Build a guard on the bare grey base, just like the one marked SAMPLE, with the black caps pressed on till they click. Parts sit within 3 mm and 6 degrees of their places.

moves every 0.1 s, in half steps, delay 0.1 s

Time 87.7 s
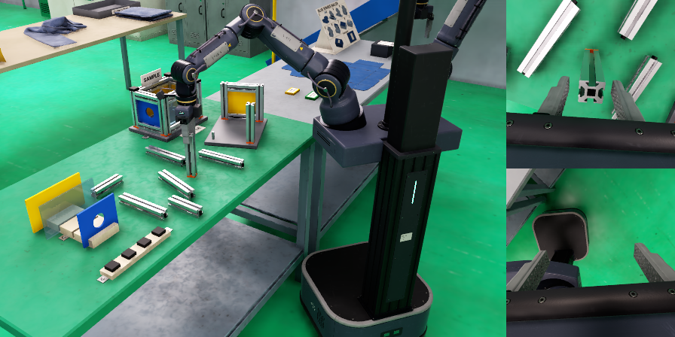C529 R668639771500600500595500530110e698569700 L448690636500600500520500598054e501602687

L504514500
hold
hold
L502498498500500500466
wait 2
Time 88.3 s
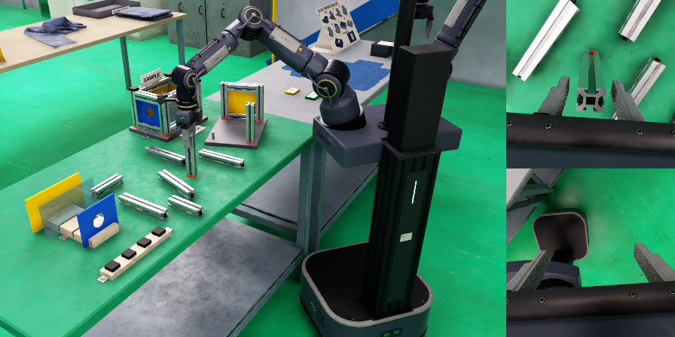C529 R668639771500600500595500530110e698569700 L449693636500600500520500598054e500604687

L502498500
hold
hold
L502494500
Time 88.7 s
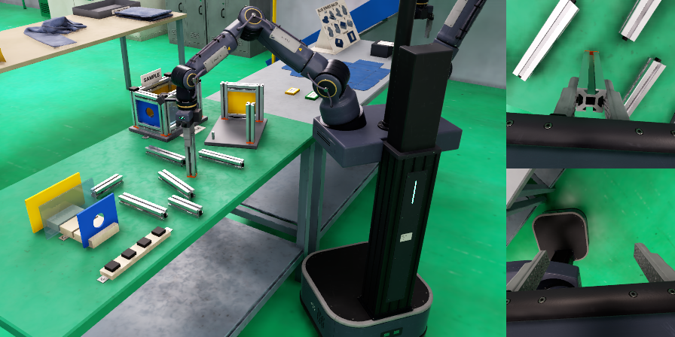C529 R668639771500600500595500530110e698569700 L449693636500600500520500598030e500604687

L502478502e505496506
L503460506
L506444528
L511434553
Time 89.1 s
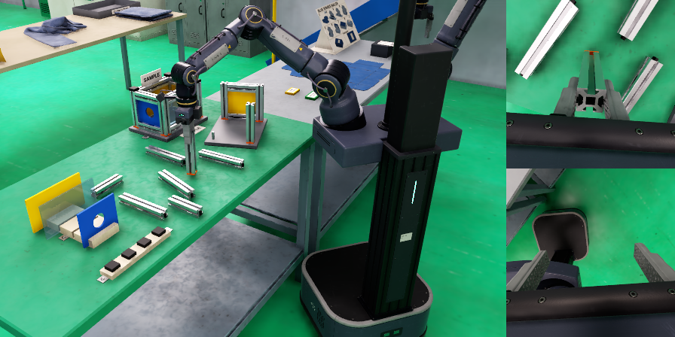C529 R668639771500600500595500530110e698569700 L449689637500600500520500598030e501602687

L514442573
L517456579e544466542
L514474565500498500500
L510484545
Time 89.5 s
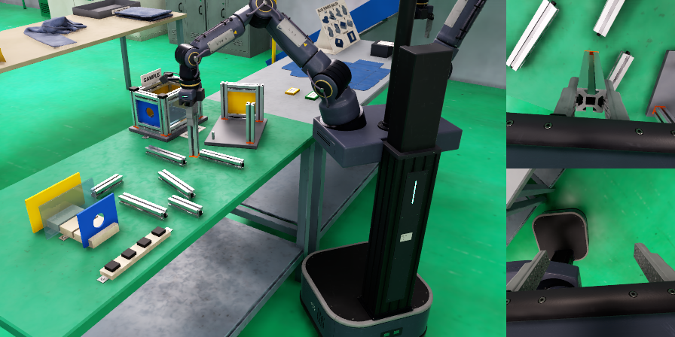C529 R668639771500600500595500530110e698569700 L451677652500600500520500598030e512593696

L506492524
hold
hold
hold
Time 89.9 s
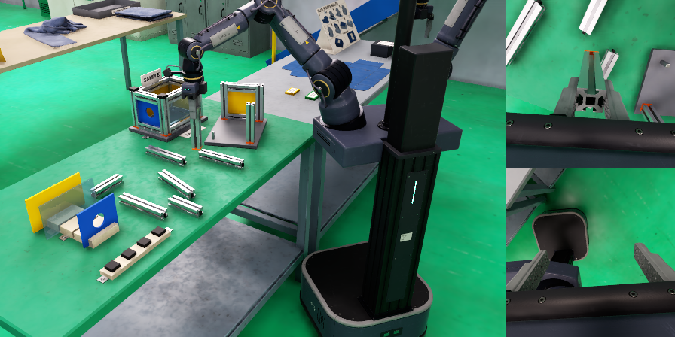C529 R668639771500600500595500530110e698569700 L452676656500600500519500598030e513592698

hold
L505494516
L509490535
L513486561
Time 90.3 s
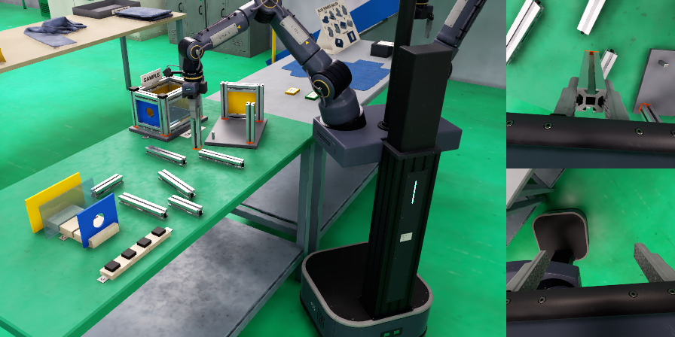C529 R668639771500600500595500530110e698569700 L452676659500600500520500598030e514592698

L517484577e535488537
L518482591502498500500e542490543
L518482597
L518482597
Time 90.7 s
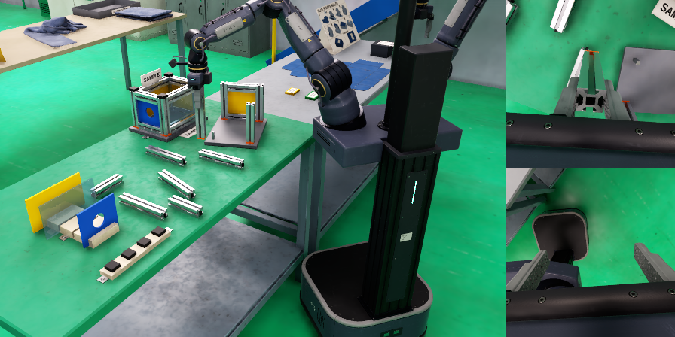C529 R668639771500600500595500530110e698569700 L455673675500600500519500598030e521589705

L519482599500500500500
L518484591500498500500e538502539
L517490579e531506537
L513502559
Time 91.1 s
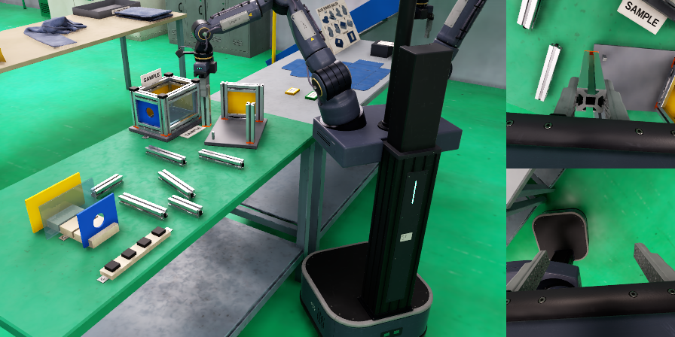C529 R668639772500600500595500530110e698569700 L459670695500600500518500598030e530588713

L507510540
L504508518
L502502504
hold
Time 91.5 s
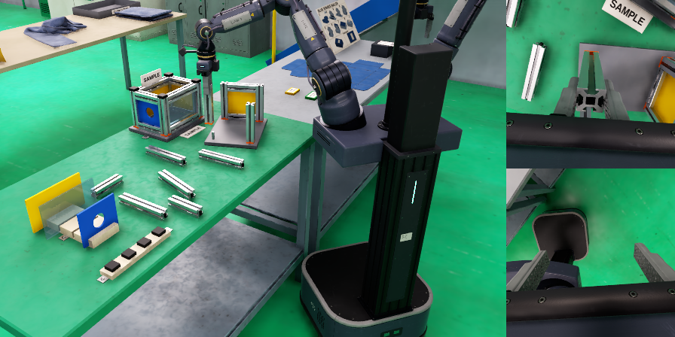C529 R668639771500600500595500530110e698569700 L460672702500600500518500598030e533589717

hold
hold
hold
L500498496
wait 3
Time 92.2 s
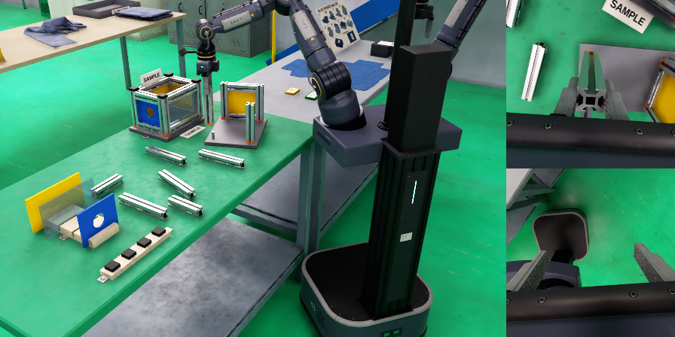C529 R668639771500600500595500530110e698569700 L460672702500600500518500598030e533589717

L510508497
L518520496
L520524496
L516522497
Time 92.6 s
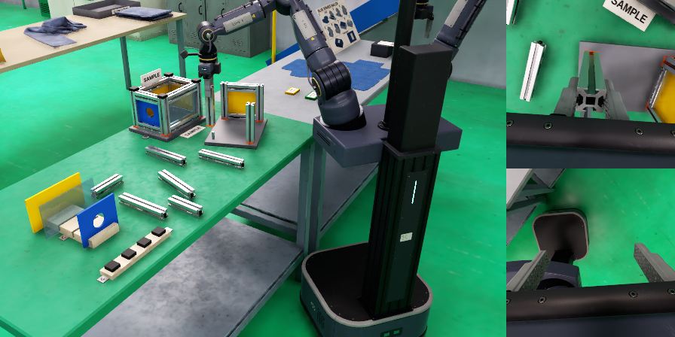C529 R668639771500600500595500530110e698569700 L462675702500600500518500598030e533589717

L510520497
L504520498
L502518498
L502518498
